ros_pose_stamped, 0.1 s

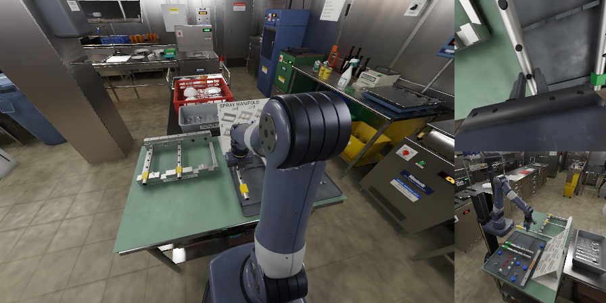R 441 -11 101, 0 0 -100, -1 -100 0, 21. Base. Camera 21 135 656, 70 -16 -69, -22 -98 0
pose: {position: {x: 0.4412, y: -0.0111, z: 0.1009}, orientation: {x: 1.000, y: -0.004, z: 0.001, w: 0.001}}
gripper: {position: 0.0213}
base: {forward: 0.0000, left: 0.0000, turn_left: 0.000}

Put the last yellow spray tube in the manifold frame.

pose: {position: {x: 0.4801, y: 0.0145, z: 0.1065}, orientation: {x: 1.000, y: -0.004, z: 0.001, w: 0.000}}
gripper: {position: 0.0003}
base: {forward: -0.0002, left: 0.0000, turn_left: 0.000}
